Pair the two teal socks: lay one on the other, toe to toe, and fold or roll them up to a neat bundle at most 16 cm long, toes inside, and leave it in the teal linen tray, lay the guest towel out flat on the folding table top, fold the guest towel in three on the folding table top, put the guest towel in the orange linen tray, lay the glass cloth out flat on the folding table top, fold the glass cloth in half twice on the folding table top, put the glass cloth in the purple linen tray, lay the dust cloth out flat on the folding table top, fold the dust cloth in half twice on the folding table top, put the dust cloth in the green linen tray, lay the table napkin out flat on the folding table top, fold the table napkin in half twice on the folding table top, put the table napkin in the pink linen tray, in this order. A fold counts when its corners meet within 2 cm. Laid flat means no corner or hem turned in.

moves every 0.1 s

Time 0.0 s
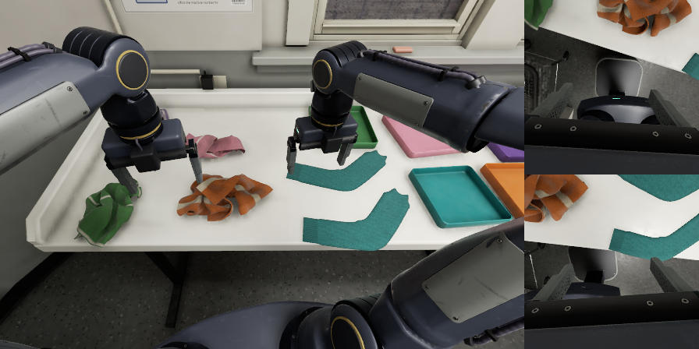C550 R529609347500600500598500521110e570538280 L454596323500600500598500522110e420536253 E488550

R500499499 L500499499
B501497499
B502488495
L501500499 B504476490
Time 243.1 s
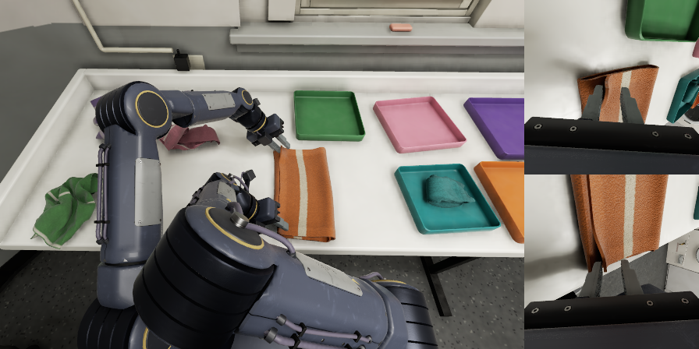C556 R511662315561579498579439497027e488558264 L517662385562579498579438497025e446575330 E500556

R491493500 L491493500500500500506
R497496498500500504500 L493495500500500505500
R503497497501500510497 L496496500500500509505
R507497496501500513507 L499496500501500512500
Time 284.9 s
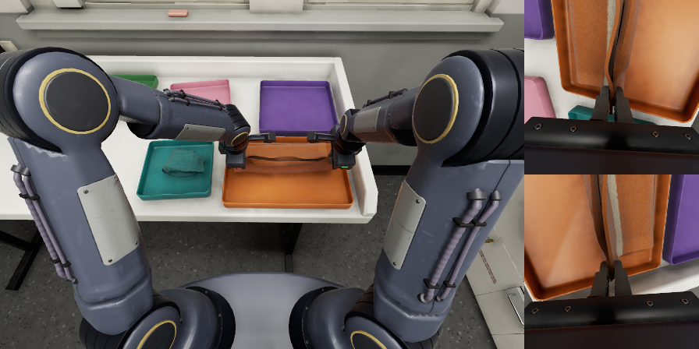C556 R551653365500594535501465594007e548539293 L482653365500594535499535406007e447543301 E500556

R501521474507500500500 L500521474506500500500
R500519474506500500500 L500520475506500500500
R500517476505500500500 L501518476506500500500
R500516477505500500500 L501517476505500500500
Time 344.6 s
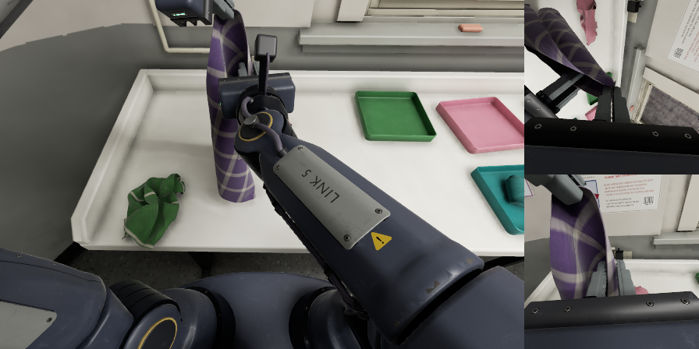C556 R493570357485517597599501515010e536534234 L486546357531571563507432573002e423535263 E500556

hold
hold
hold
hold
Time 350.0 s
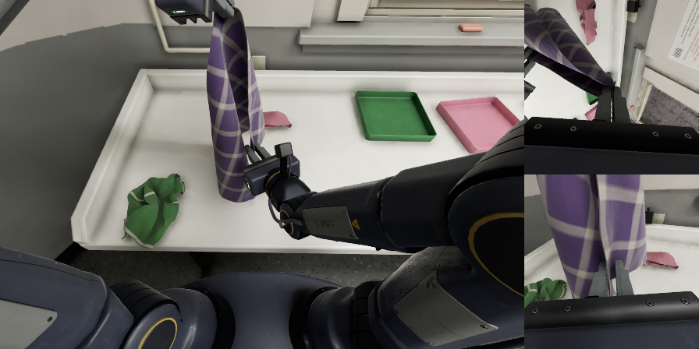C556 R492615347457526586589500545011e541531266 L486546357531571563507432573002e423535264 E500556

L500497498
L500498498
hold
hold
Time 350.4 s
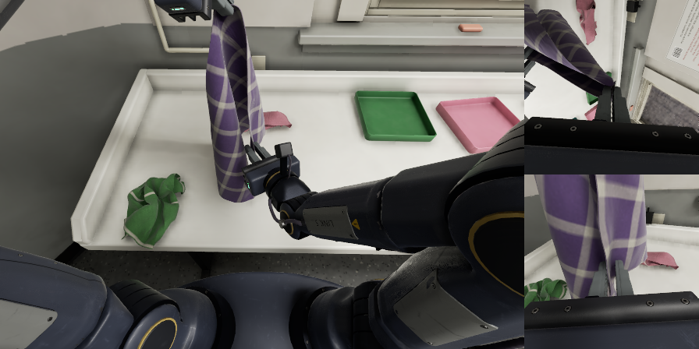C556 R492615347457526586589501545011e541531266 L486545357531571563507432573002e423535264 E500556

R501499499500500500496
hold
hold
hold
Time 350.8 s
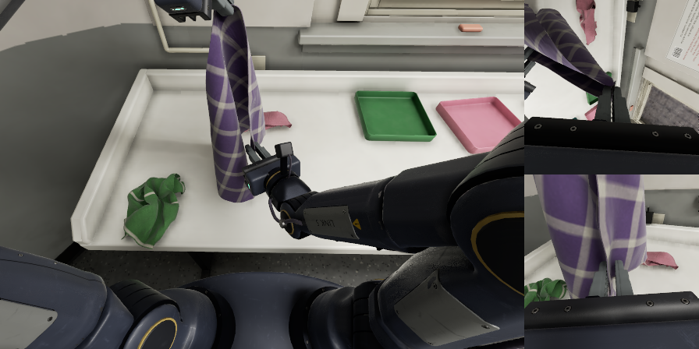C556 R492615347457526586589500545003e541531266 L486545357531571563507432573002e423535264 E500556

hold
R500500499500500500497
hold
hold
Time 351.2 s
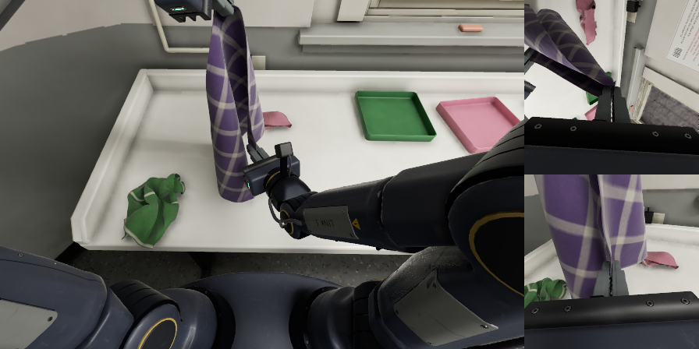C556 R492615347457526586589501545002e541531266 L486545357531571563507432573002e423535264 E500556

hold
hold
hold
hold
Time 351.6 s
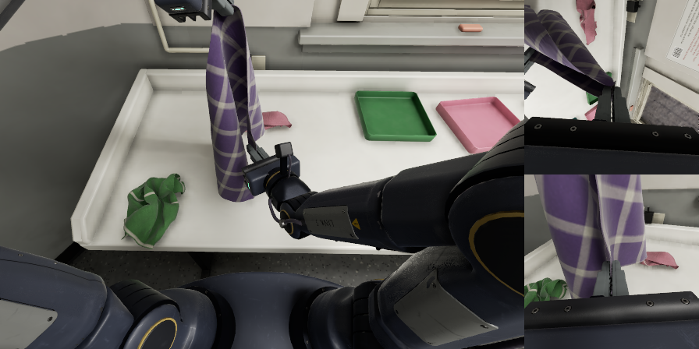C556 R492615347457526586589501545002e541531266 L486545357531571563507432573002e423535264 E500556

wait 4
L501499499
hold
L501499498
L501499498
hold
hold
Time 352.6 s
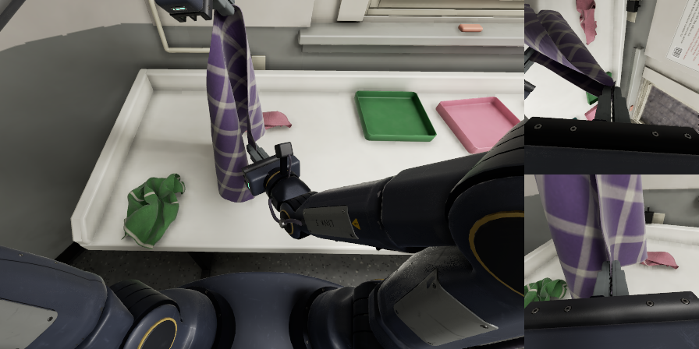C556 R492615347457526586589501545002e541531266 L486545357531571563507432573002e423535264 E500556

hold
R501499499
R501498500
R503496501500501499500
R504493503500502499500
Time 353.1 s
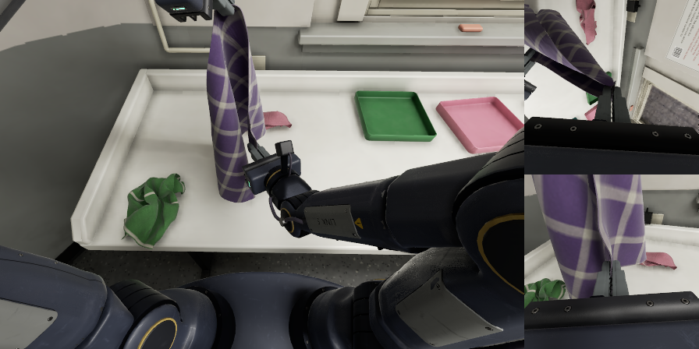C556 R493614348458526587590500544002e542531266 L486545357531571563507432573002e423535264 E500556

R506491504499503499500
R508489505499504499500
R509488505499504499500
R509487505499504499500e510499488
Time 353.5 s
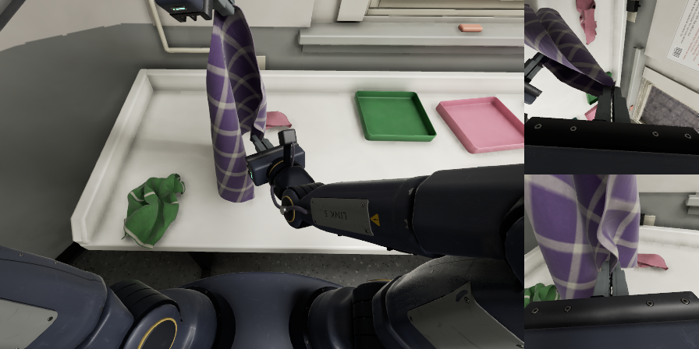C556 R496609350462528588592499539002e547531262 L486545357531571563507432573002e423535264 E500556

R510485506499505499500e510499487
R511485505499505499500e511500487
R512484505499505499500
R512484505499505499500
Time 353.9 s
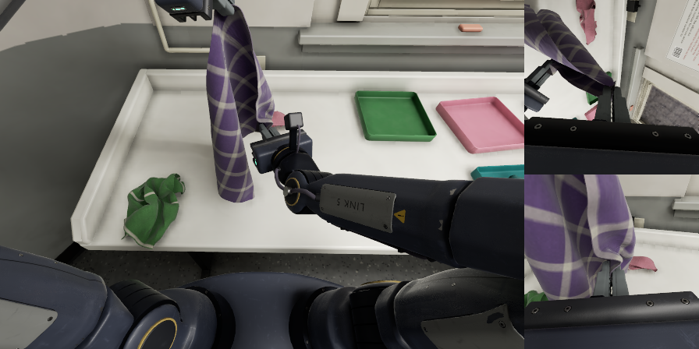C556 R500603353469530590594499533002e552530257 L486545357531571563507432573002e423535264 E500556

R512484505499506499500
R512484504499506498500
R513483503499506498500
R513484503499505499500e505501486
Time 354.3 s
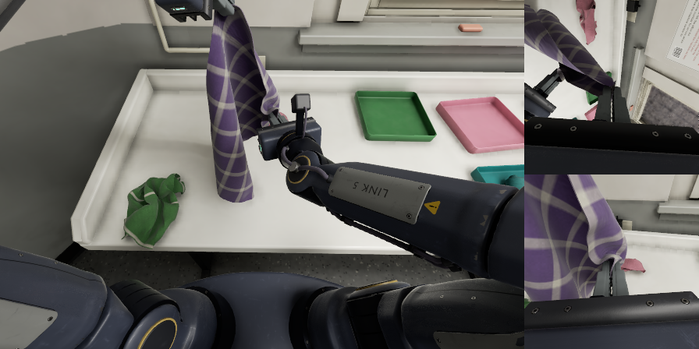C556 R505597355476532592596497526002e557531252 L486545357531571563507432573002e423535264 E500556

R513484503499505499500e504501486
R514482502499506498500e503502486
R515483501498507498500e503502486
R516482501498507499500e503502486
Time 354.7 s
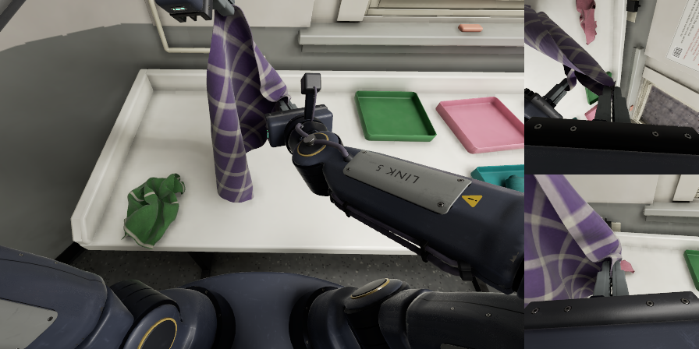C556 R511590356485535592598496518002e559531246 L486545357531571563507432573002e423535264 E500556

R517482501498507499500e502502487
R519482500498507498500e499502485
R520481499498507498500e496503483
R523479498498508498500e503504486
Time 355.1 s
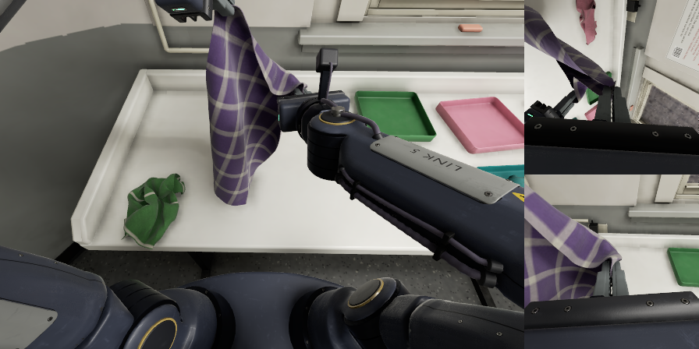C556 R519582357494538592599494508002e559532240 L486545357531571563507432573002e423535264 E500556

R525478498497509498500e517504495
R525481497497508498500e524504501
R526484496497508498500e522504501
R532483495495509497500e514504494
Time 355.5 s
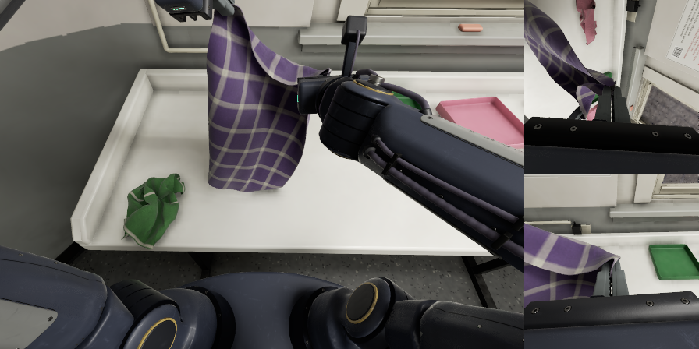C556 R530575356506543590600491497002e567534239 L486545357531571563507432573002e423535264 E500556

R541484493493509496500e504504485
R542490492492505496500e502505483
R535497492492501497500e508505488
R524504494493497497500e515505496
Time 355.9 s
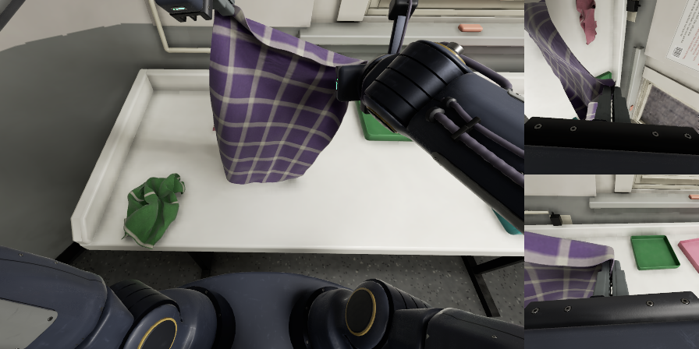C556 R544572354513551585599487493002e570536233 L486545357531571563507432573002e423535264 E500556

R515508497494495497500e518505501
R508511499495493497500e518505504
R504512499495491497500e518505505
R500512499495489497500e517504505
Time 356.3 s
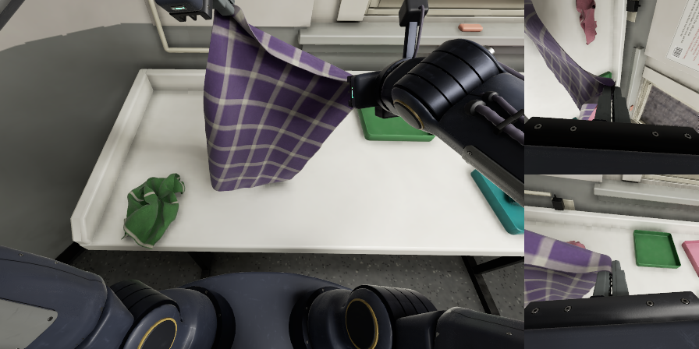C556 R548576353507557582598482504002e577538234 L486545357531571563507432573002e423535264 E500556

R496513499495488497500e515504506
R493512500496487497500e514503507
R491511500496486497500e513503508
R489510500496486497500e512502508
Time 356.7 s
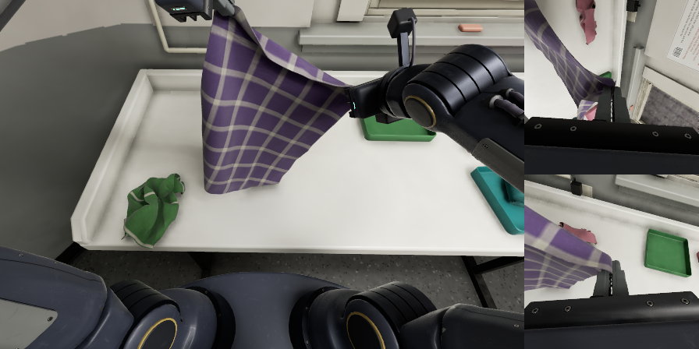C556 R545582353492563577594479526002e583540237 L486545357531571563507432573002e423535264 E500556

R488508500497486497500e509502509
R487507500498487497500e508502509
R488506499498487498500e507501509
R488504499498488498500e506501509
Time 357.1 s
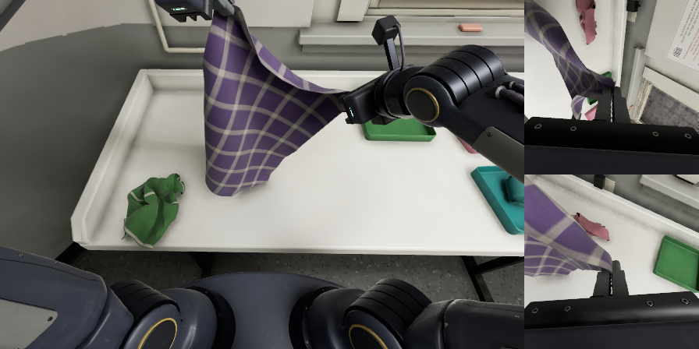C556 R541585353482566573588477542002e587540241 L486545357531571563507432573002e423535264 E500556

R488503499498489497500e504500510
R488503499498490497500e503500510
R489502500498491498500e502500509
R490500500499491498500e501500508
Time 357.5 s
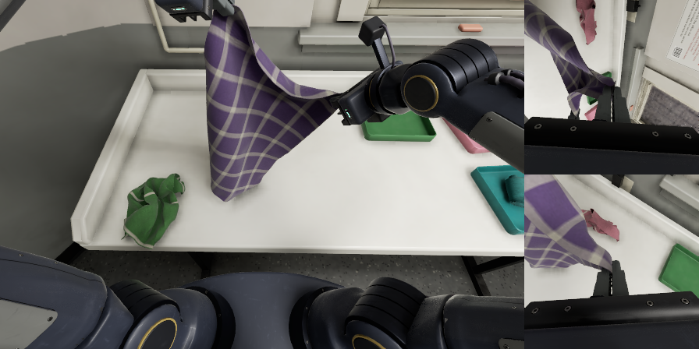C556 R536586354474569567579475556002e588540245 L486545357531571563507432573002e423535264 E500556

R491500499499492498500e501500506
R493500499499493499500e501499505
R494500499499495499500e500499505
R495499499500496499500e500499504
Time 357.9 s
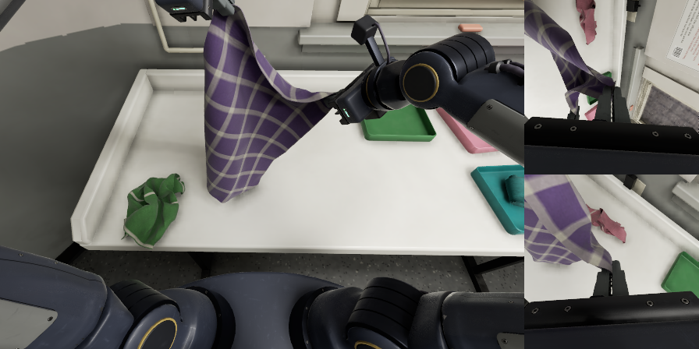C556 R533586354469571564573474564002e588540247 L486545357531571563507432573002e423535264 E500556

R496499499500497499500e500499503
R497499499e500500502
R498499499500499500500
R499499499500499500500
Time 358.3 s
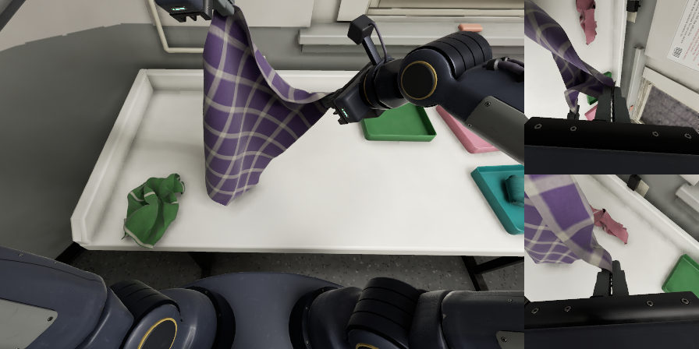C556 R532586354468571563571474565002e588540248 L486545357531571563507432573002e423535264 E500556

hold
hold
hold
hold
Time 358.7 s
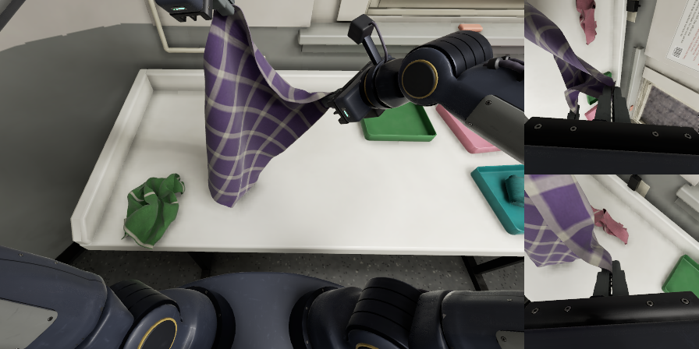C556 R532586354468571563571474566002e588540248 L486545357531571563507432573002e423535264 E500556

hold
R499499498
hold
R499500499
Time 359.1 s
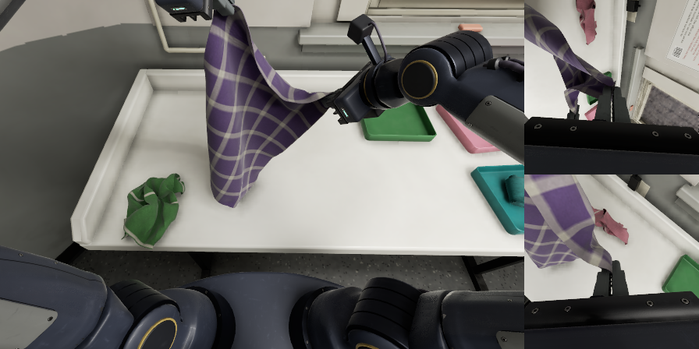C556 R532586354468571563571474566002e588540248 L486545357531571563507432573002e423535264 E500556

hold
hold
hold
hold
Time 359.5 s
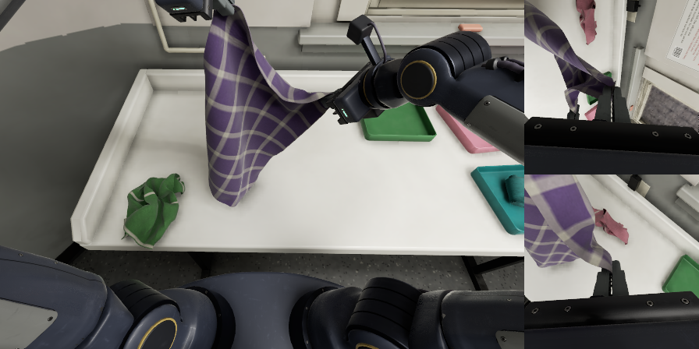C556 R531586354468571563571474566002e588540248 L486545357531571563507432573002e423535264 E500556

hold
hold
hold
hold
hold
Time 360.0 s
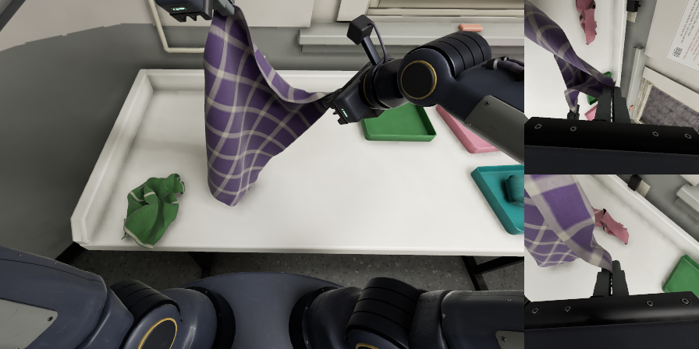C556 R531586354468571563571474566002e588540248 L486545357531571563507432573002e423535264 E500556

hold
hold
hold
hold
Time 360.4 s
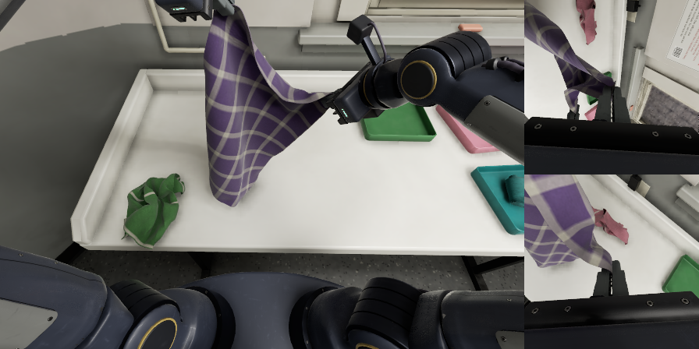C556 R531586354468571563571474566002e588540248 L486545357531571563507432573002e423535264 E500556

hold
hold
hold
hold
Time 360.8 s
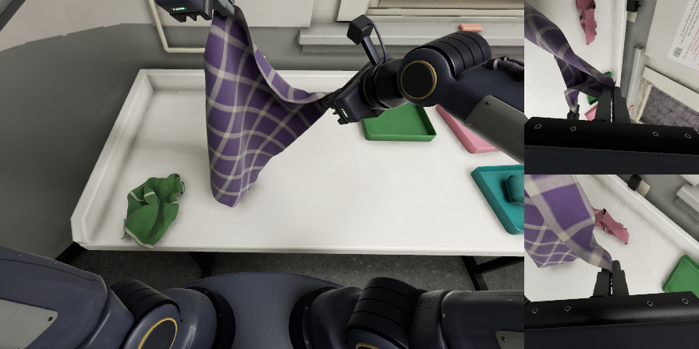C556 R531586354468571563571474566002e588540248 L486545357531571563507432573002e423535264 E500556

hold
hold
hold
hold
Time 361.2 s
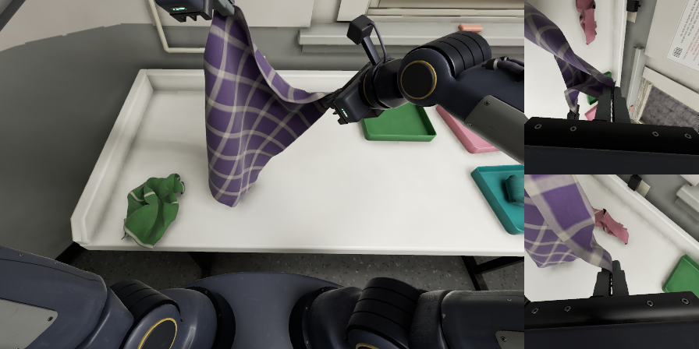C556 R531586354468571563571474566002e588540248 L486545357531571563507432573002e423535264 E500556

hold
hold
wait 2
R500498499
R501496499500499497500 L498501499500500498500
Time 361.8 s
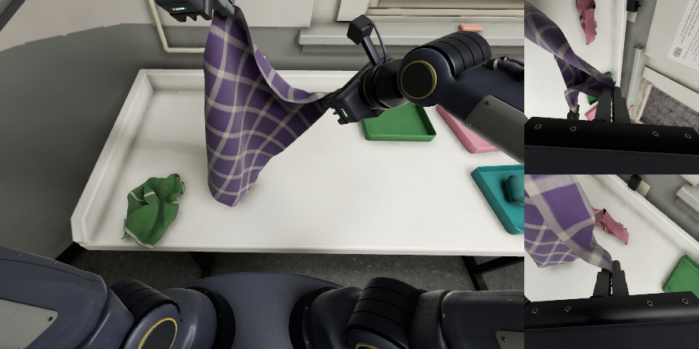C556 R532586354468571563571474566002e588540248 L486545357531571563507432573002e423535264 E500556

R501493499499497494500 L495502499499501497500
R502490499498495491500 L493504499497502496500
R503487500497495489500 L492505499495503495500
R504486500497494488500 L492505499495503494500
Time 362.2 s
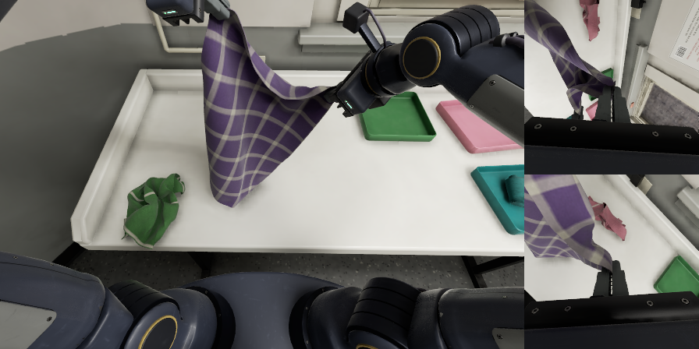C556 R533582354473576559564468570002e586539250 L484547357536572560505435575002e422535262 E500556

R504485500497494488500 L491505499495503494500
R503485500497494488500 L492505499496503494500
R504485500497494488500 L492505499496503494500
R504486500497494488500 L492505499495503494500
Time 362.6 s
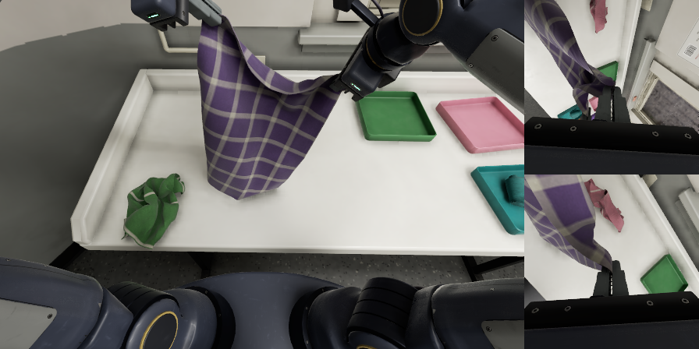C556 R534577354480582554553462576002e582537254 L481549357544572554503438579002e421535261 E500556

R504486500497494488500 L492505499495503494500
R504486500497494488500 L492505499495503494500
R504485500497494488500 L491505499496503494500
R504485500498494488500 L492505499496503494500
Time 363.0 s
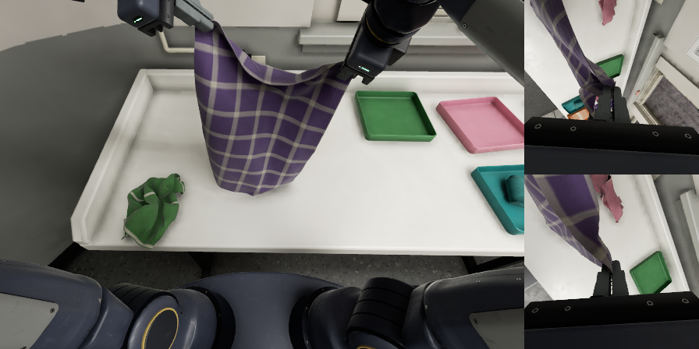C556 R536571355491587549537458583002e577535258 L477551357553571546501444583002e421535260 E500556

R504485500498494488500 L492505499495503494500
R504486500497494488500 L492505499495503494500
R504486500497494488500 L492505499495504494500
R504486500497494488500 L492505498496503494500
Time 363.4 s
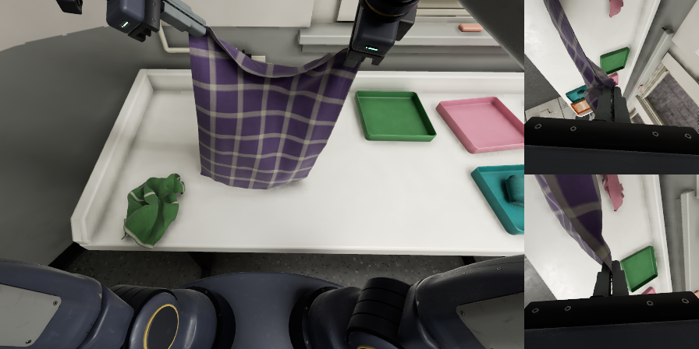C556 R538565355502589545522456587002e572533262 L474554357561569539501450587002e421535261 E500556

R504485500497494488500 L492505498496503494500
R505485499497494488500 L492504499496503494500
R504486500497494489500 L492504500495503494500
R504488500498495491500 L494503500496503496500
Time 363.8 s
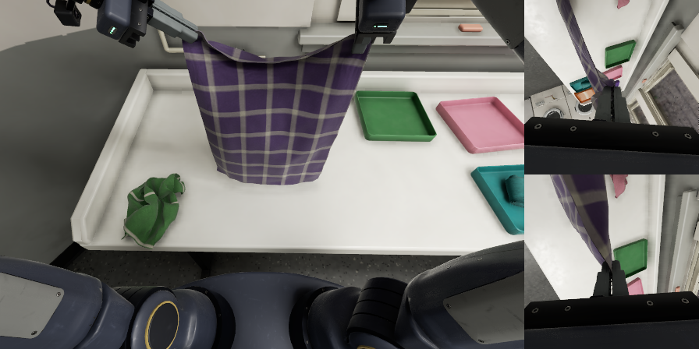C556 R540559356514590542507457590002e566533266 L470556357569565532500455589002e420536263 E500556

R503492500499497493500 L496503499497502497500
R502495499 L499501498
hold
hold
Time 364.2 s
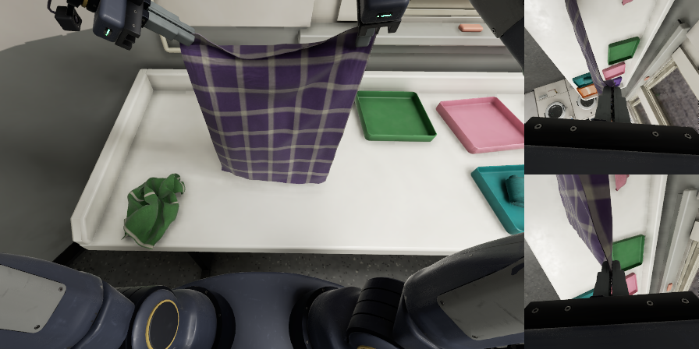C556 R540557356518589541502458591002e564532267 L469557357571564529501458591002e420536264 E500556

hold
hold
hold
hold
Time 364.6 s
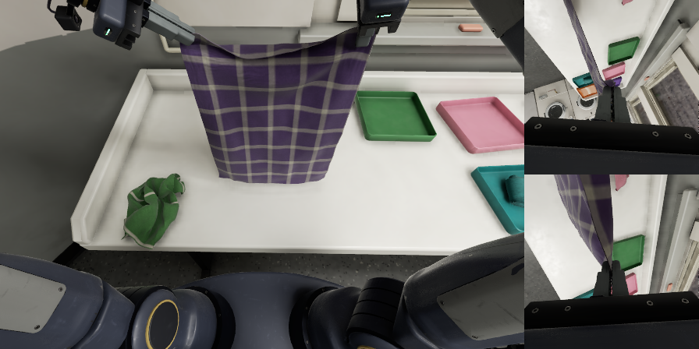C556 R540557356518589541502458591002e564532267 L469557357571564529501458591002e420536264 E500556

R501499499
hold
hold
hold
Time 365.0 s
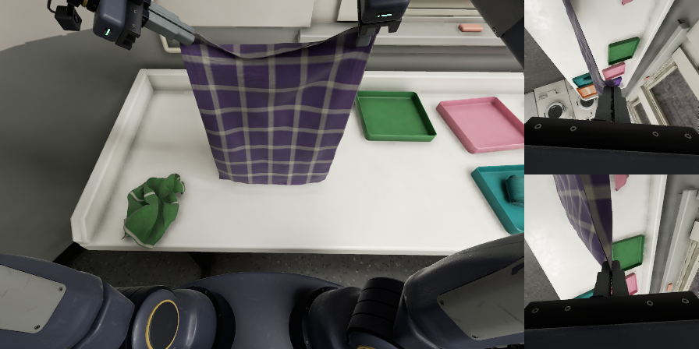C556 R540557356518589541502458591002e564532267 L469557357571564529501458591002e420536264 E500556

hold
hold
hold
hold
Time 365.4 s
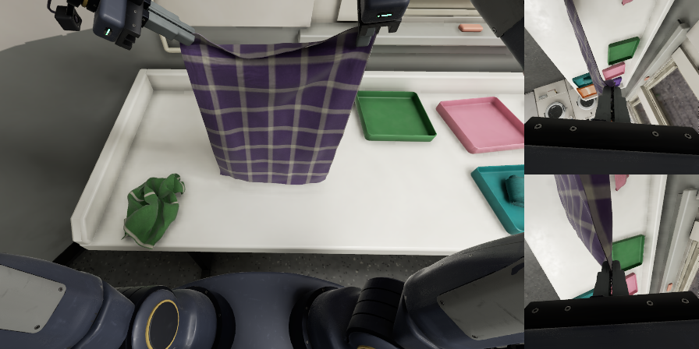C556 R540557356518589541502458591002e564532267 L469557357571564529501458591002e420536264 E500556

hold
hold
hold
hold
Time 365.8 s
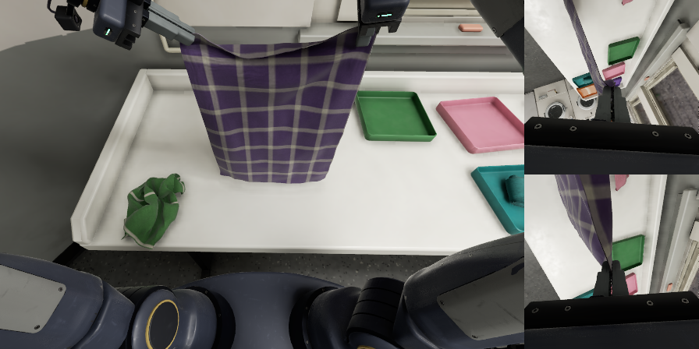C556 R540557356518589541502458591002e564532267 L469557357571564529501458591002e420536264 E500556

hold
hold
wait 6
B499499502
B497495510
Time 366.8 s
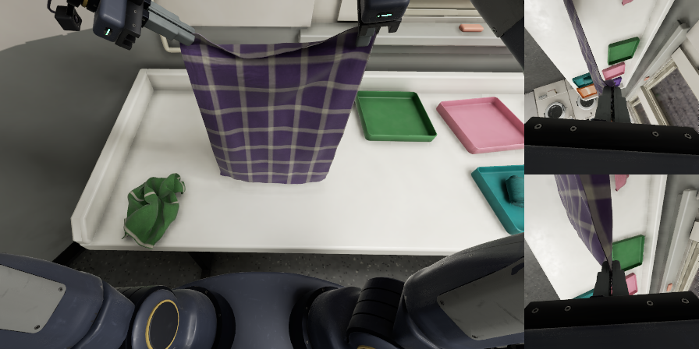C556 R540557356518589541502458591002e564532267 L469557357571564529501458591002e420536264 E500556

R501500498 B492488523
B487480537
B483473549
B480467560
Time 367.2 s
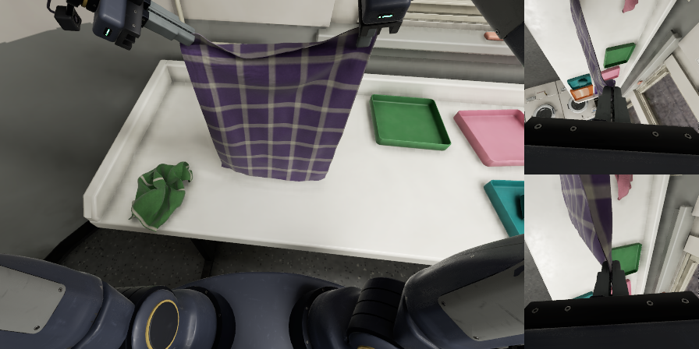C556 R541557356518589541502458591002e565532267 L470557357571564529501458591002e421536264 E500556

B478462569
B476458576
B475457577
B475457578
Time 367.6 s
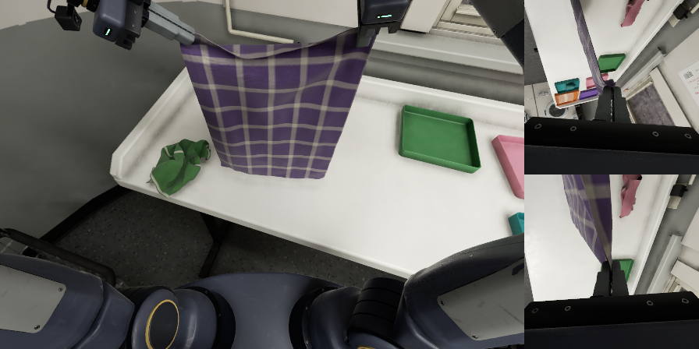C556 R540557356518589541502458591002e563532267 L469557357571564529501458591002e419536268 E500556

B476459575
B477460573
R501499499 B479465564
B482470556
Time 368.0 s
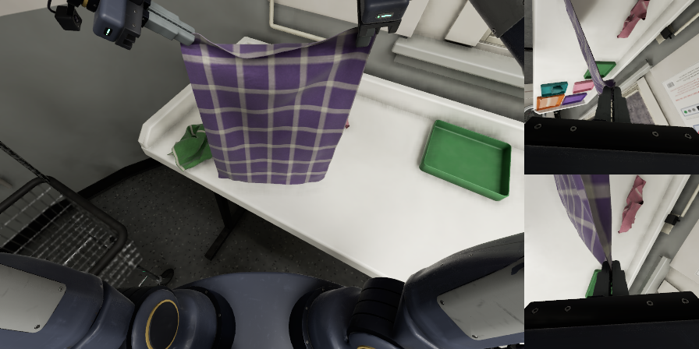C556 R540557356518589541502458591002e563532267 L469557357571564529501458591002e419536267 E500556

B485477544
B490484530
B494491516
hold
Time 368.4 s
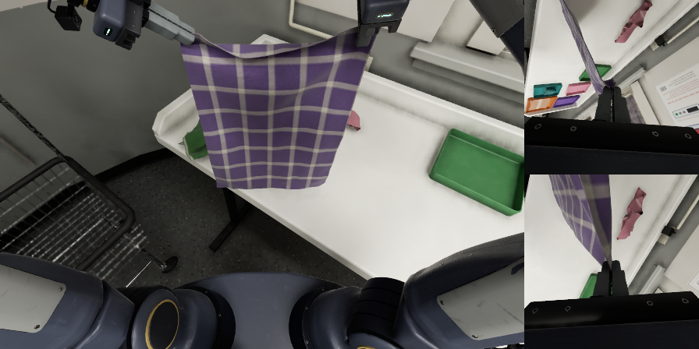C556 R540557356518589541502458591002e564532268 L469557357571564529501458591002e420536265 E500556

B500500501
B500499502
B499498504
B497496506
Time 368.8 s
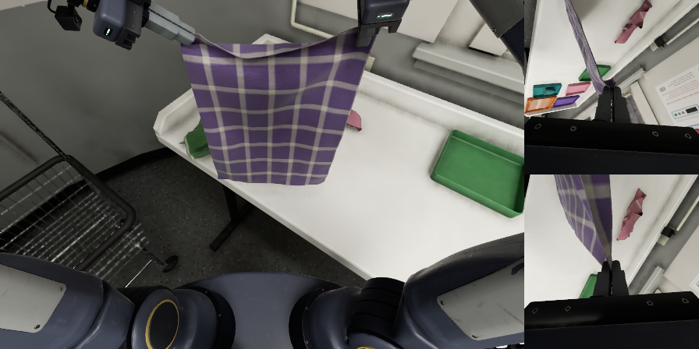C556 R541557356518589541502458591002e564532267 L469557357571564529501458591002e420536264 E500556

B497496508
B497495509
B497495510
B496494511
